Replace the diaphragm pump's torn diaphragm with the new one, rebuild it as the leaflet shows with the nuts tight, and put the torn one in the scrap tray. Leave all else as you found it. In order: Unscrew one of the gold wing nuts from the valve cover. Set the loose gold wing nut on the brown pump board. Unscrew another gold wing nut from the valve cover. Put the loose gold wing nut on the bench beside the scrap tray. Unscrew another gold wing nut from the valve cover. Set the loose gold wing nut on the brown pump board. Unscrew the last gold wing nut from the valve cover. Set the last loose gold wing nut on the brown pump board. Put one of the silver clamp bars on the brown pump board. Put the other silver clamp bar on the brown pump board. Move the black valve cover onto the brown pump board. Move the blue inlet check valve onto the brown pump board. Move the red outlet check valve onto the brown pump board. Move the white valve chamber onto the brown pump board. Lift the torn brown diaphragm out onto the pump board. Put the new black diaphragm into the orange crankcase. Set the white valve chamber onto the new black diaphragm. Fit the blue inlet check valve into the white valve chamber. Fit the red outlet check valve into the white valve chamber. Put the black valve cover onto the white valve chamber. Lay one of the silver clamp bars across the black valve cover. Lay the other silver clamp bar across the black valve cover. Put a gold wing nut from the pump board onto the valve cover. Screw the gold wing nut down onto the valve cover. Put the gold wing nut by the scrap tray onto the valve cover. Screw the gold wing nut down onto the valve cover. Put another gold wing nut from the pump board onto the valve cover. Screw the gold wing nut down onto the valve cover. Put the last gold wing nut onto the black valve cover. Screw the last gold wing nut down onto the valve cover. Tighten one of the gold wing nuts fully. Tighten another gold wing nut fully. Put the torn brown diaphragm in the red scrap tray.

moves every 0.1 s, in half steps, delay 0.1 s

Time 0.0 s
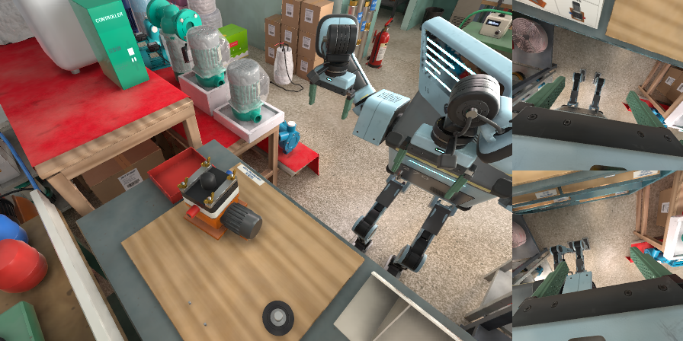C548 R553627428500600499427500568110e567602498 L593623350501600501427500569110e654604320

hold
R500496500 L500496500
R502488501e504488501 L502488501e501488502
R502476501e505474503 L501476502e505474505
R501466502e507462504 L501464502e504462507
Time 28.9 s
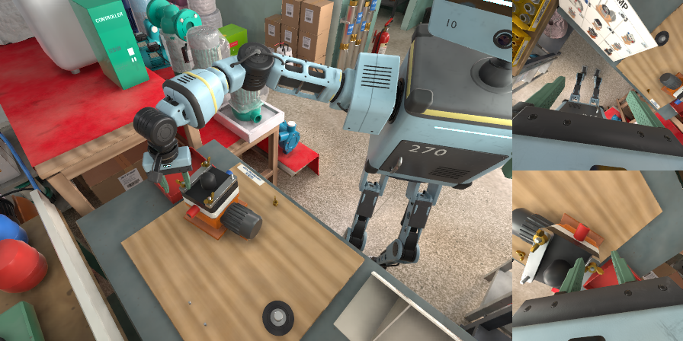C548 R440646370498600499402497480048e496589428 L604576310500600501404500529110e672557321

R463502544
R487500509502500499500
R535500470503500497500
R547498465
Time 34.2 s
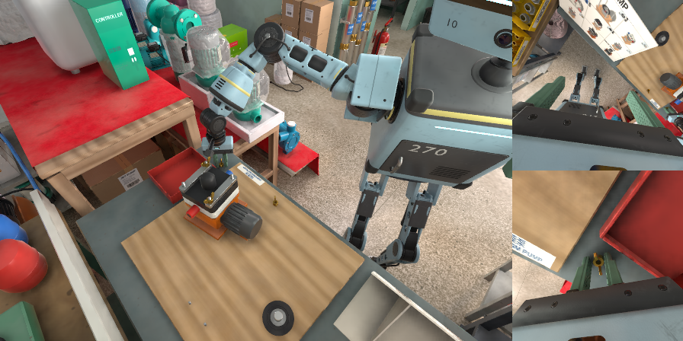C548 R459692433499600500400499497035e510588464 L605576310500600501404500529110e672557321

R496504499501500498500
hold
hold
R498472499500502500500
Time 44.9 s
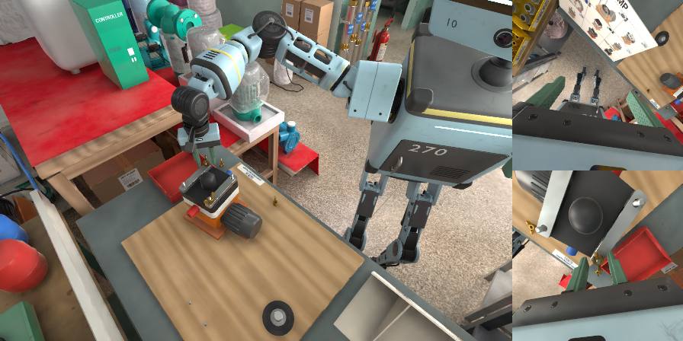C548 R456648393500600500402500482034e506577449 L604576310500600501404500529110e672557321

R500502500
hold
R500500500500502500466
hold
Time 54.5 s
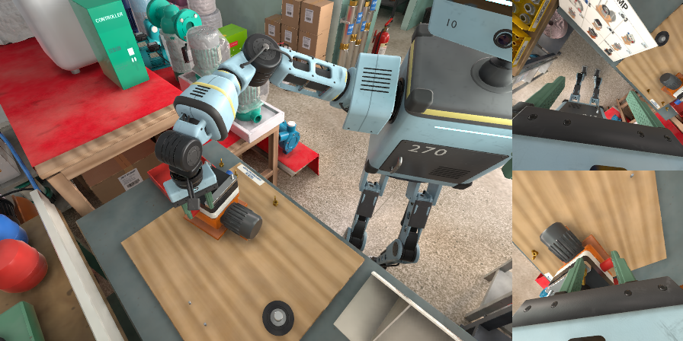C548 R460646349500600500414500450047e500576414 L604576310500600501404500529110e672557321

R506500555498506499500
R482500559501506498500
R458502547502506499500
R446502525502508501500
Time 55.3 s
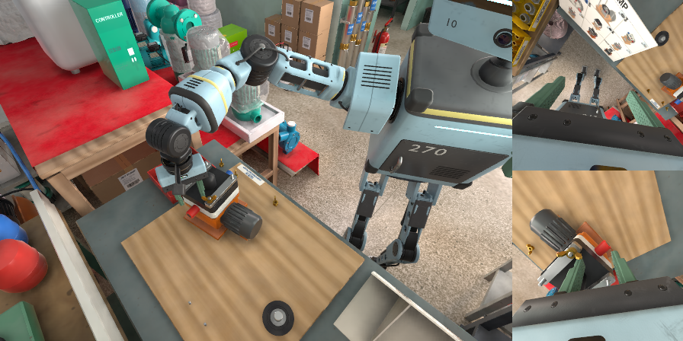C548 R451646355501600500409501458048e498580415 L604576310500600501404500529110e672557321

R535498454499506502500
R548498476500508500500e510478501
R545500508500508500500
R536498537500506500500
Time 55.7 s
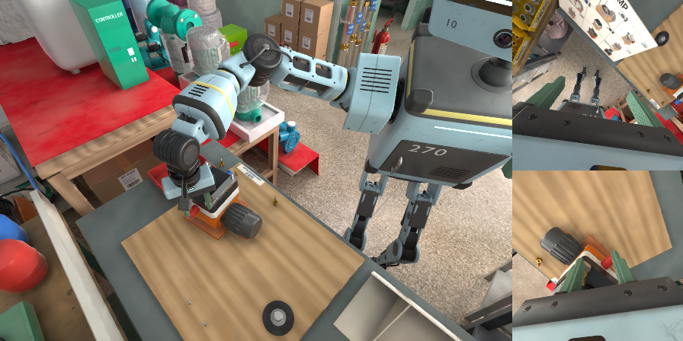C548 R459646349499600500407500463047e500576414 L604576310500600501404500529110e672557321

R514500556498506499500
R492500562499506498500
R467502551501506498500
R452502533502506499500
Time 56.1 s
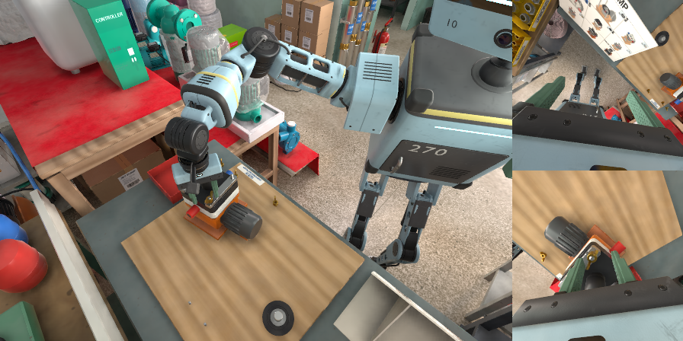C548 R458646361500600499406500467048e499579426 L604576310500600501404500529110e672557321

R451502499502508501500
R460500471502508501500
R481500449501506502500
R504500441499506502500
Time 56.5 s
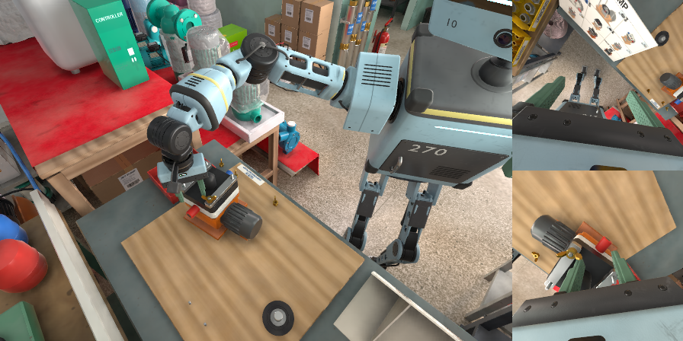C548 R451646357500600500404500472048e498579416 L604576310500600501404500529110e672557321

R528500450500506500500
R544498468500506500500e509480490
R548498500500508500500e506482524
R542498530498508499500e501490550
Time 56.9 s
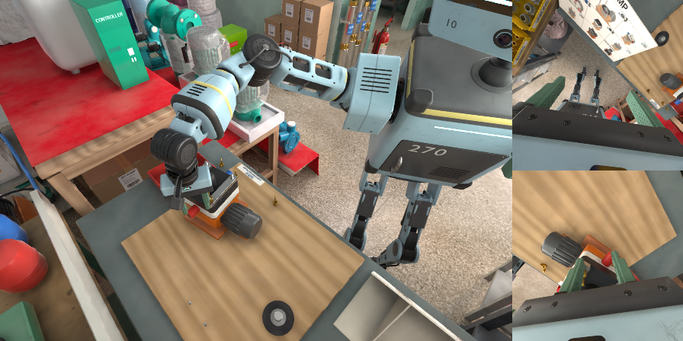C548 R458646350500600500403500477047e500576414 L604576310500600501404500529110e672557321

R521500551498506499500
R500502562501506498500
R475502555
R465502536
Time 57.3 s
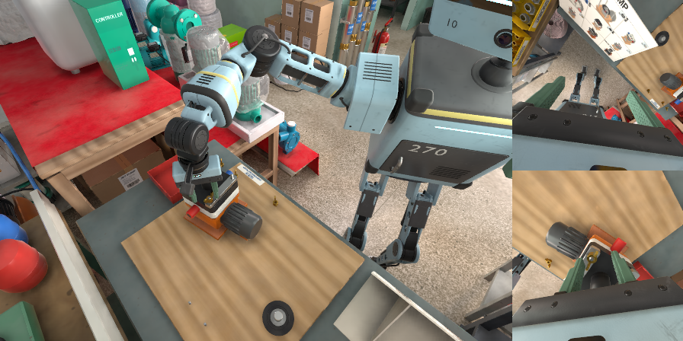C548 R459646361500600500402500481048e499578426 L604576310500600501404500529110e672557321

R501500498
R542500466
R544498468
hold
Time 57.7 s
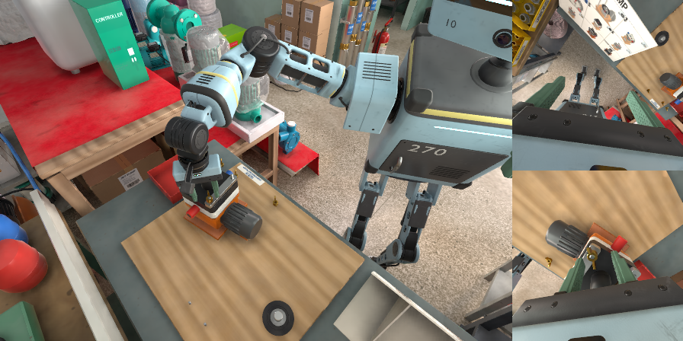C548 R463646358500600500402500481048e500577424 L604576310500600501404500529110e672557321

hold
hold
hold
R501500498
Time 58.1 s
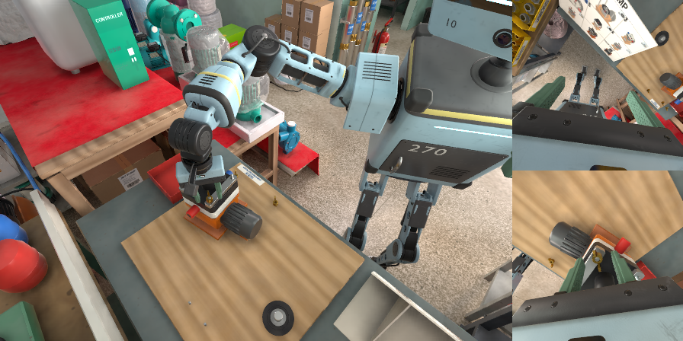C548 R463646358500600500402500481048e500577425 L604576310500600501404500529110e672557321

R501504498500500500487
R500512500499498502500
R500514500499494502490
R500510500500494500500
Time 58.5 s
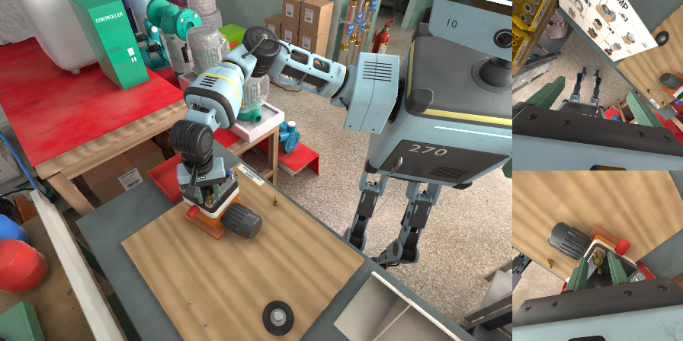C548 R463648358500600500402500479034e499578425 L604576310500600501404500529110e672557321

R501504498
R501500498500498500500
R500500500
hold
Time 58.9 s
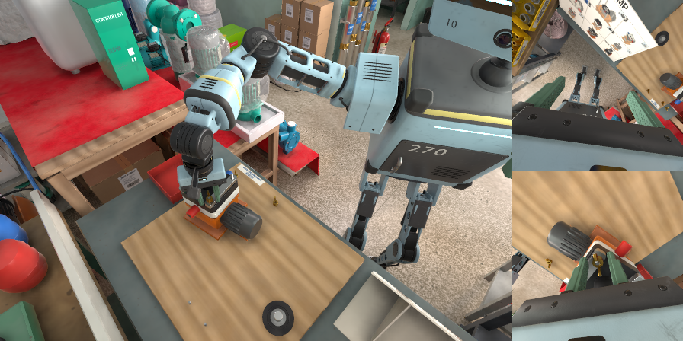C548 R463649358500600500403500477034e499578424 L604576310500600501404500529110e672557321

R500500500500500500466
hold
R500500500
hold
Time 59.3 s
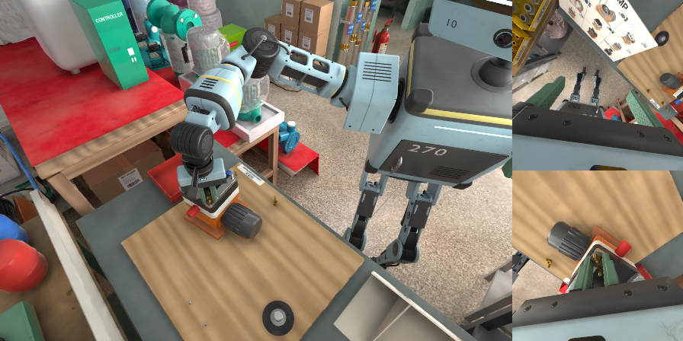C548 R463649358500600500403500477017e499578424 L604576310500600501404500529110e672557321

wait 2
R500480500e506486500
R503462497e509478498
R521462485500504500500e510476492
R539480471500506500500e510476484
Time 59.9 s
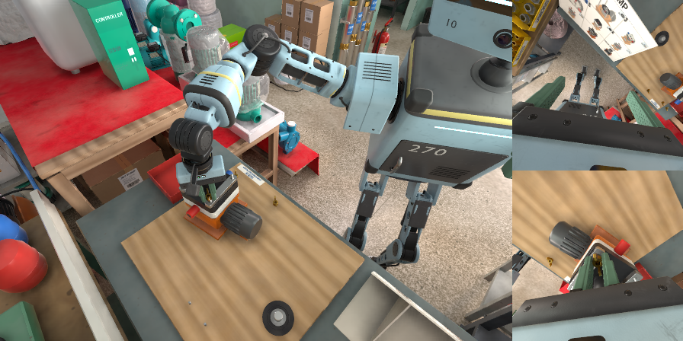C548 R463644357500600500403500478017e501574424 L604576310500600501404500529110e672557321

R560504456500506500500
R571520445500506500500
R576536442501506498500
R576542442501506498500
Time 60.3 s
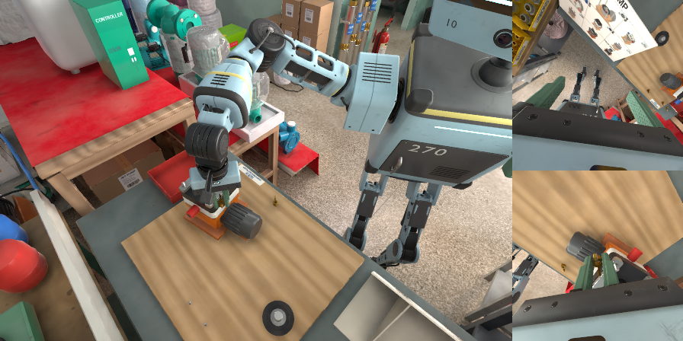C548 R476645347499600500402499482017e502570416 L604576310500600501404500529110e672557321

R573548443500508500500
R571552445e513490435
R568558448498506499500e514494431
R565564451498508499500
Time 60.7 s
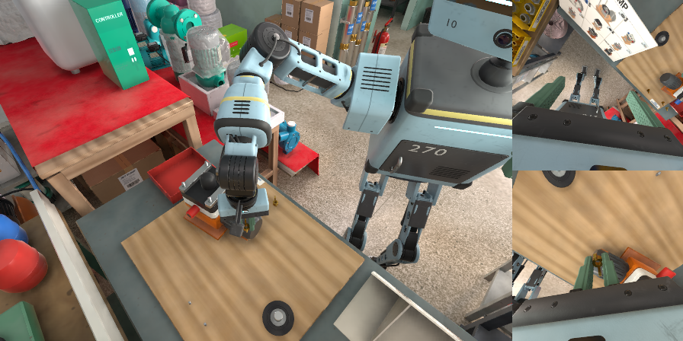C548 R492656334499600501401500486017e505569402 L604576310500600501404500529110e672557321

R560570454498508499500
R555578457500506500500e509530430
R546582461500506500500e502544440
R537586469498506499500e495556451
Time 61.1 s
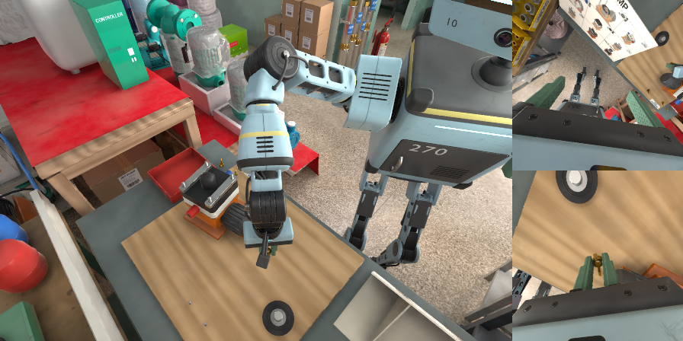C548 R505672325500600501400500492017e507574387 L604576310500600501404500529110e672557321

R522576479498506499500e496550462
R511562491498506499500e493542479
R503544497e493534488
R501528498500502500500e492524500
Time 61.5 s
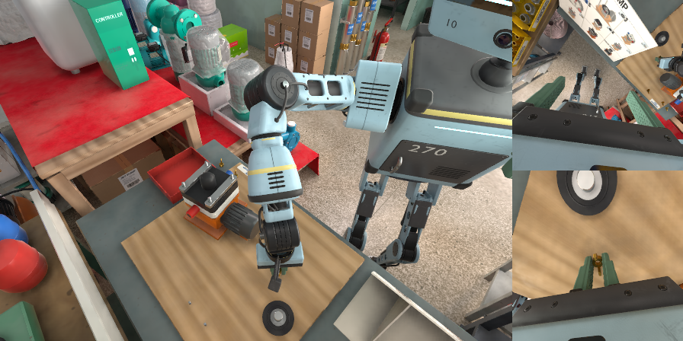C548 R510687321500600500400500496017e506584381 L604576310500600501404500529110e672557321

R500512500500502500500
hold
hold
R500500500500500500519
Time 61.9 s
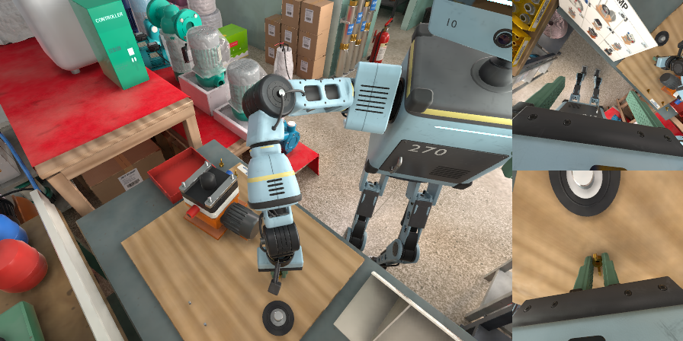C548 R510690321500600500400500497017e505586381 L604576310500600501404500529110e672557321

hold
hold
hold
hold
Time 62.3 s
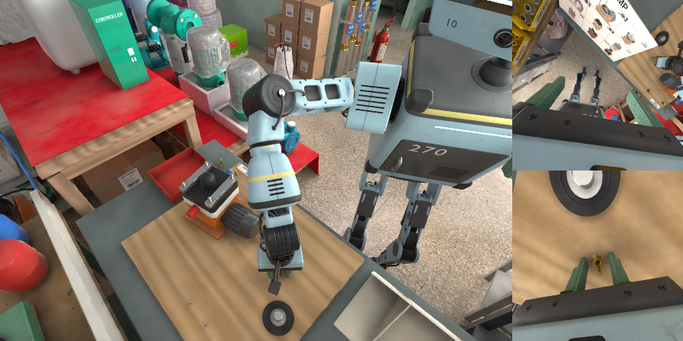C548 R510690321500600500400500497036e505586381 L604576310500600501404500529110e672557321

hold
R498466501
R494430507500504500494
R479416523500508500500
R463422544500512500500
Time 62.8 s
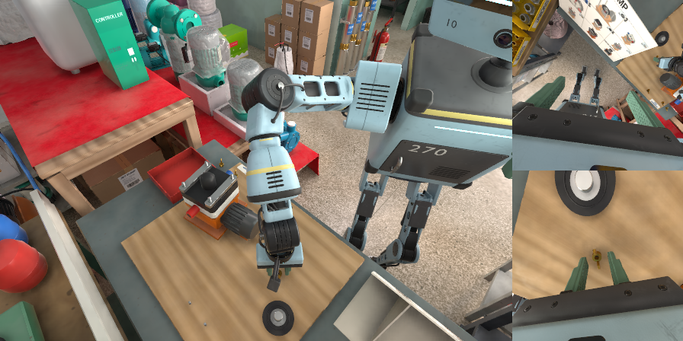C548 R509680322500600500400500499030e504580388 L604576310500600501404500529110e672557321

R452426555500514500500
R446430560500516500500
R445432564502516501500
R443434565502516501500
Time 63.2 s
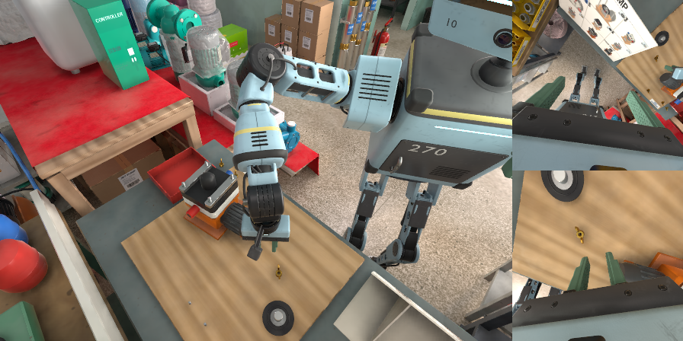C548 R498664334500600499400500510030e500577407 L604576310500600501404500529110e672557321

R442436567502514501500
R441436567502514501500
R441438567502514501500e498516576
R438438568502516501500e502516571
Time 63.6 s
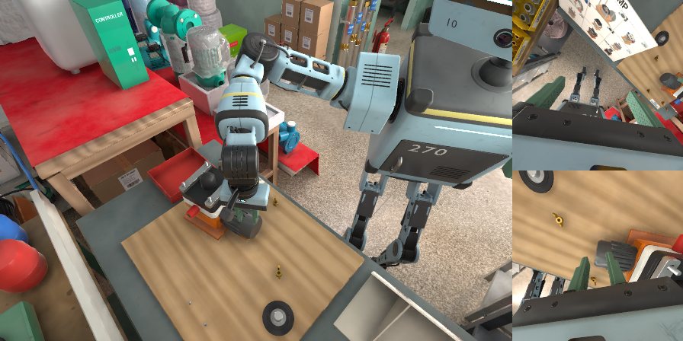C548 R486650348500600499402500520030e498581426 L604576310500600501404500529110e672557321

R438440568502516501500e503516559
R438442570502514501500e507508552 L500500500
R435444572502514501500e510500546
R435448573502516501500e514488539
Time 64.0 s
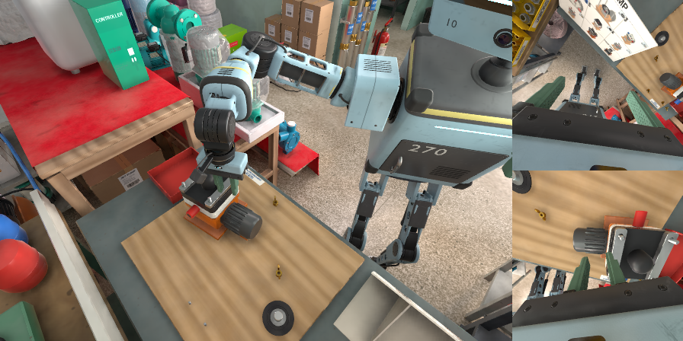C548 R473638363500600499405500531030e499583437 L604576310500600501404500529110e672557321

R432456577502516501500
R431468579502516501500
R438496570500516500500
R447526558502516501500
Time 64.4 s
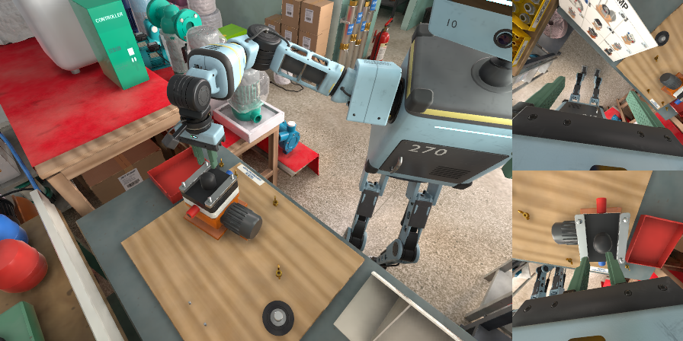C548 R459630379500600499409501542030e502582444 L604576310500600501404500529110e672557321

R465560538502516501500
R479580523501516502500
R491574510499514502500
R497554505500514500500
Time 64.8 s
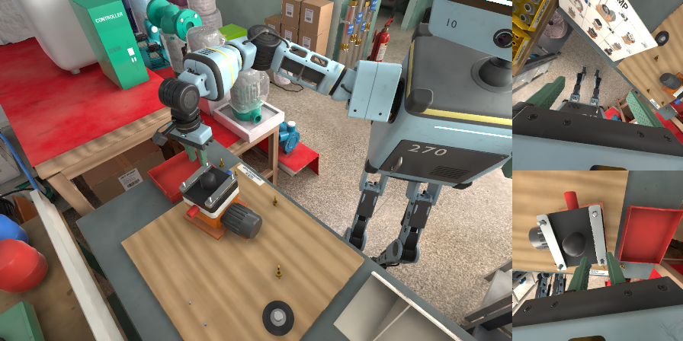C548 R453643387500600500415500552030e502585446 L604576310500600501404500529110e672557321

R499528502
R500510500
hold
hold
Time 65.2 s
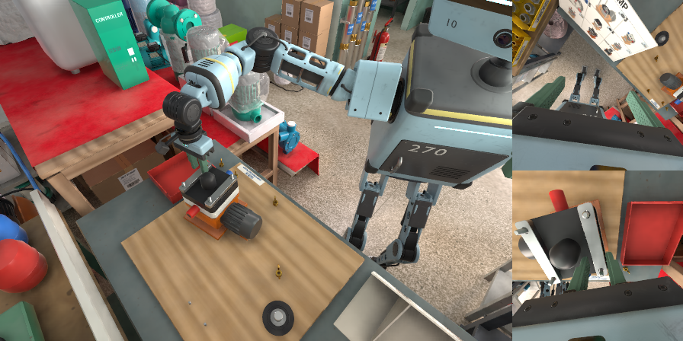C548 R452648387500600500417500556030e502585446 L604576310500600501404500529110e672557321

R500516500
R500530500
R500524500
hold
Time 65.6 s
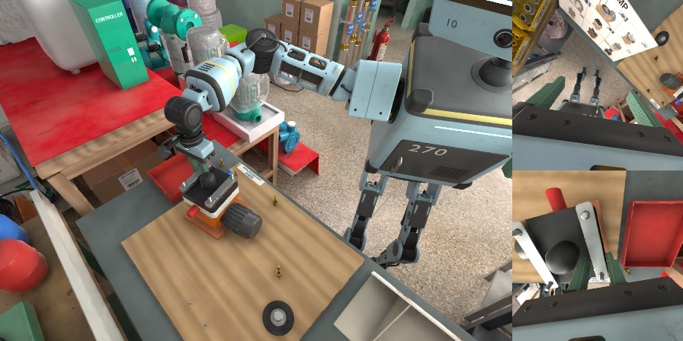C548 R452652387500600500417500556030e501586446 L604576310500600501404500529110e672557321

hold
R499498502500500500470
hold
R500500500
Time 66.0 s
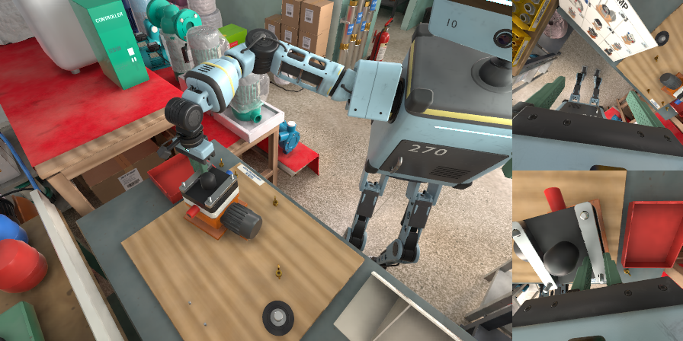C548 R452652387500600500417500556021e501586446 L604576310500600501404500529110e672557321

hold
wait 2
R500478500
R502456501
R506440502499498502500
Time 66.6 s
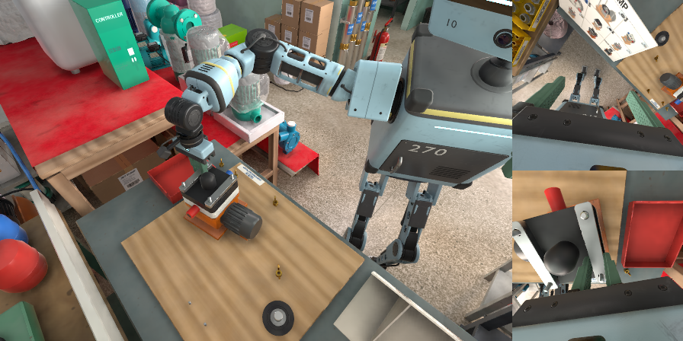C548 R452649387500600500417500556021e502585446 L604576310500600501404500529110e672557321

R515434504500494500500
R545434508500490500500
R575438514500490500500
R596452520500488500500
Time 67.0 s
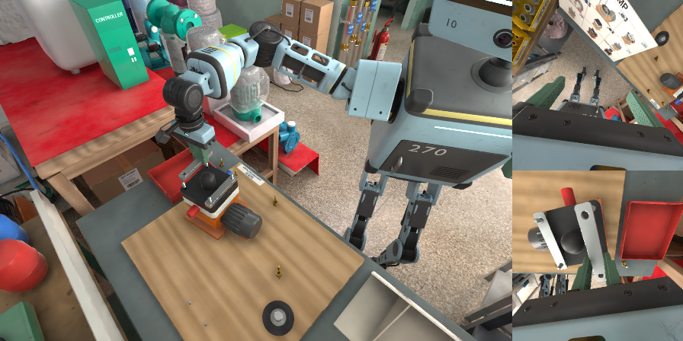C548 R459636388499600500414499552021e507578452 L604576310500600501404500529110e672557321

R606468520501486498500
R609498519501488498500
R603526517501488498500
R589558514501486498500
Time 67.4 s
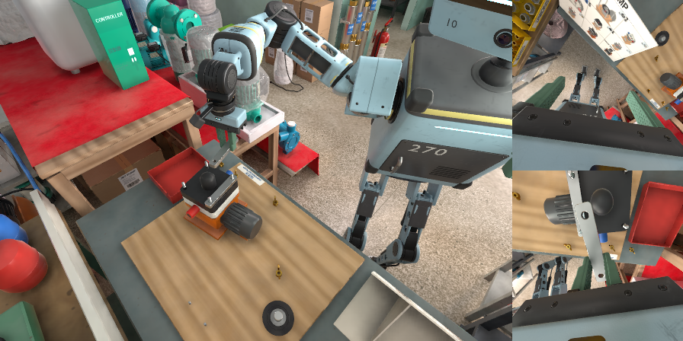C548 R481631392499600500410499544021e517572462 L604576310500600501404500529110e672557321

R572584511501486498500
R550600507499488498500
R536606506499488498500
R524610502498486499500
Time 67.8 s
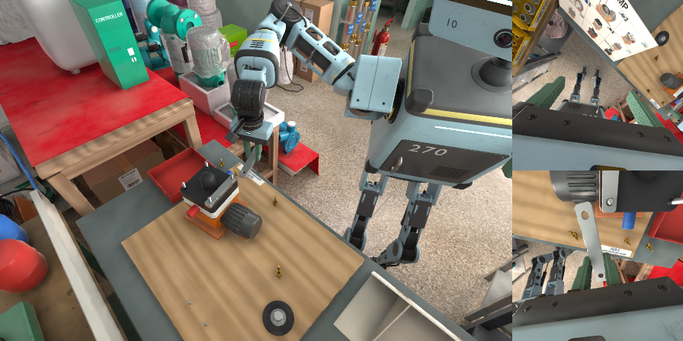C548 R494650394500600500406500534021e517574465 L604576310500600501404500529110e672557321

R516608502500486500500
R512610501500488500500
R506606500499488502500
R504594499499486502500
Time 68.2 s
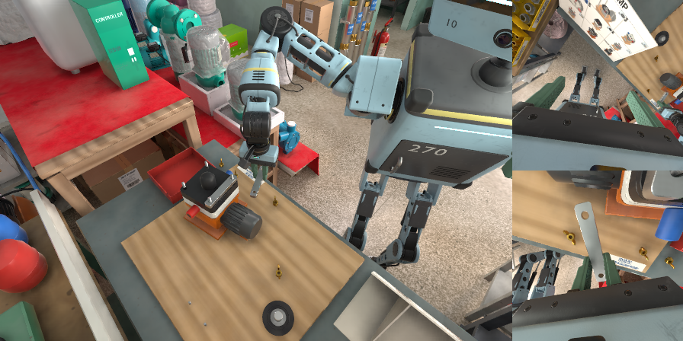C548 R498674395500600500403500525021e510580458 L604576310500600501404500529110e672557321

R502574501500488500500
R500550500500490500500
R500532500
R502514501500498500500
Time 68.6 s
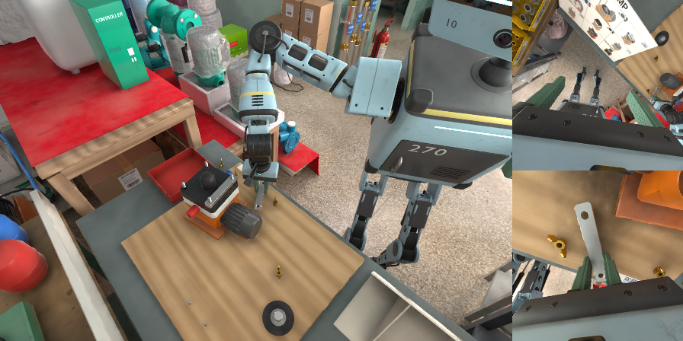C548 R498688394500600500401500517021e505585454 L604576310500600501404500529110e672557321

hold
R500502500
hold
R500502500500500500515
R500502500500500500509
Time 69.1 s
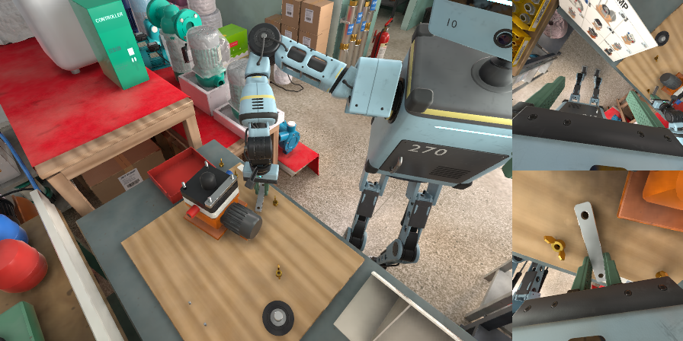C548 R498689395500600500401500516023e505585454 L604576310500600501404500529110e672557321

hold
hold
hold
hold
R498464499498504499500
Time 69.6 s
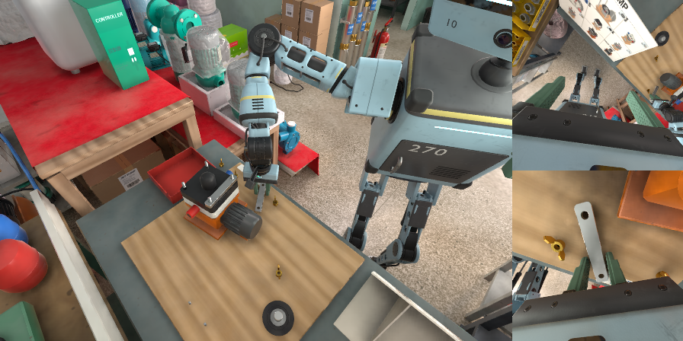C548 R498690395500600500401500516030e505586454 L604576310500600501404500529110e672557321

R498426499500508500500
R496402499500512500500e534464534
R493394494500516500500e534470534
R486390490500516500500e530474527
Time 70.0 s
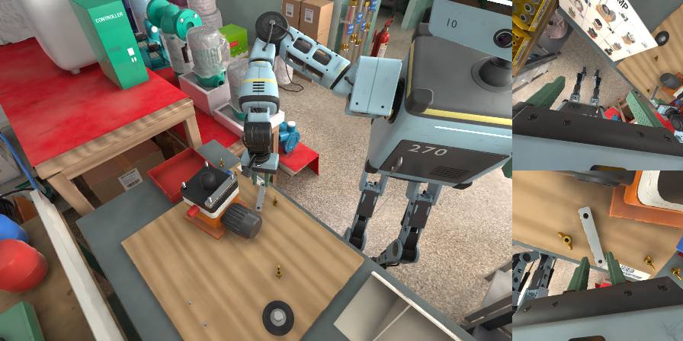C548 R497670394499600500403499525030e512578460 L604576310500600501404500529110e672557321

R481394485501516498500
R471398476501518498500
R460404464502518501500
R443422451502518501500
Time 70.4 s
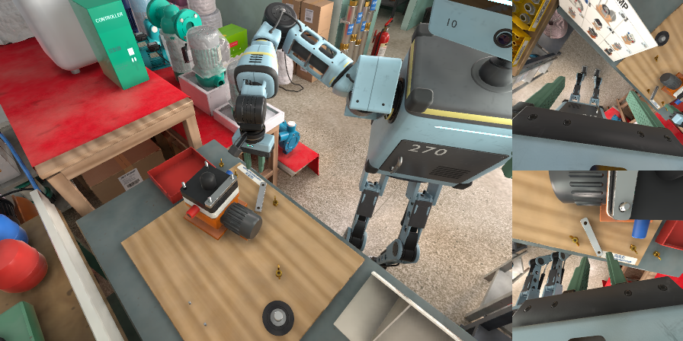C548 R491648389499600500407499537030e514575461 L604576310500600501404500529110e672557321

R431446440501518498500
R425482434500518500500
R430516438500518500500
R450536455500518500500
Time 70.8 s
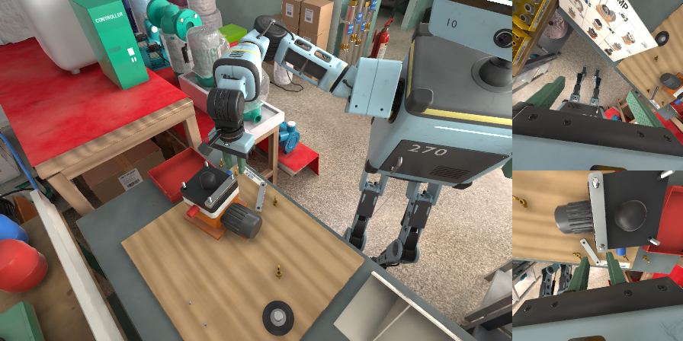C548 R477643376500600500413500549030e504582449 L604576310500600501404500529110e672557321

R471540476499518502500
R488526491499512502500
R497510497
hold
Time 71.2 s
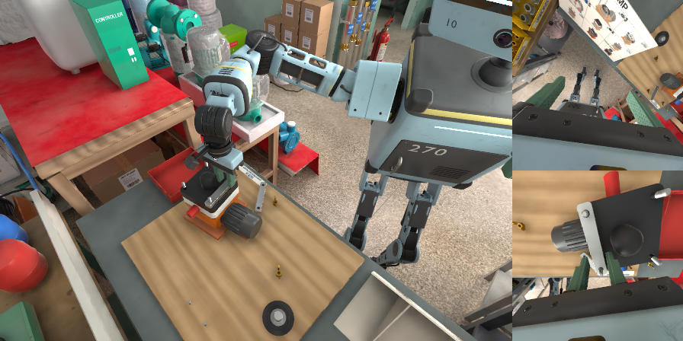C548 R473648373500600500417500556030e501587445 L604576310500600501404500529110e672557321

hold
R498512499
R498522499
R499522498
